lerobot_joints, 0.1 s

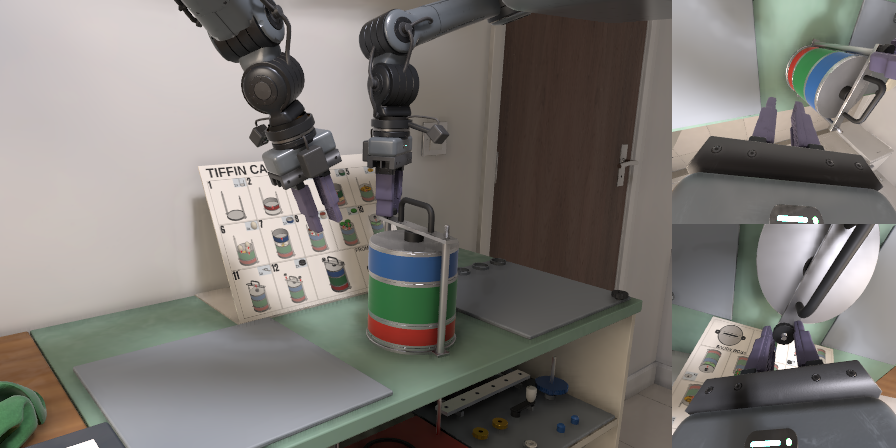R joints 79 8 -107 95 -73 -13 148, 385 6 208, 0 0 -100, -48 88 0, 29. L joints 85 59 -120 124 -45 -6 -43, 323 190 223, -5 -37 -93, -13 -92 37, 24. Torso joints 673. Base. Camera -370 693 414, 78 -59 -23, -60 -80 1
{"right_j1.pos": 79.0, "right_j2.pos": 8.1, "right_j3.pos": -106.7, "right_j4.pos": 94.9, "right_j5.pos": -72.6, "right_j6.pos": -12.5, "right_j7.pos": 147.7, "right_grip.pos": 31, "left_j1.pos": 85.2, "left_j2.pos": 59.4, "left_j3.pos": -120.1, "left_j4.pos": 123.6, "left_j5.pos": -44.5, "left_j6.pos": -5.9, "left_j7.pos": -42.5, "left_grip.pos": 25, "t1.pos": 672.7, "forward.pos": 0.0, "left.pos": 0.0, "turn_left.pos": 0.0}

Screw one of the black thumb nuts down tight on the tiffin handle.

{"right_j1.pos": 78.9, "right_j2.pos": 8.1, "right_j3.pos": -106.6, "right_j4.pos": 94.8, "right_j5.pos": -72.8, "right_j6.pos": -12.6, "right_j7.pos": 148.7, "right_grip.pos": 20, "left_j1.pos": 85.2, "left_j2.pos": 59.4, "left_j3.pos": -120.1, "left_j4.pos": 123.6, "left_j5.pos": -44.5, "left_j6.pos": -5.9, "left_j7.pos": -42.5, "left_grip.pos": 25, "t1.pos": 672.7, "forward.pos": 0.0, "left.pos": 0.0, "turn_left.pos": 0.0}
